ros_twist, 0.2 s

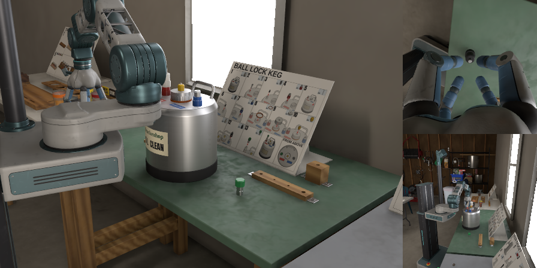R 172 492 97, 0 -1 -100, 97 -25 0, 42, tips 0 -31 158, 31 0 158, 0 31 157, -31 0 157. Base. Camera -64 -1020 554, 39 86 -34, 91 -41 1

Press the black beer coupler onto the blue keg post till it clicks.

twist: {linear: {x: 0.000, y: 0.000, z: 0.000}, angular: {x: 0.00, y: 0.00, z: 0.00}}
gripper: {position: 0.042}
thumb: {thumb_x: 0.000, thumb_y: 0.000, thumb_z: 0.000}
index: {index_x: 0.000, index_y: 0.000, index_z: 0.000}
middle: {middle_x: 0.000, middle_y: 0.000, middle_z: 0.000}
ring: {ring_x: 0.000, ring_y: 0.000, ring_z: 0.000}
cmd_vel: {linear: {x: 0.000, y: 0.000}, angular: {z: 0.00}}
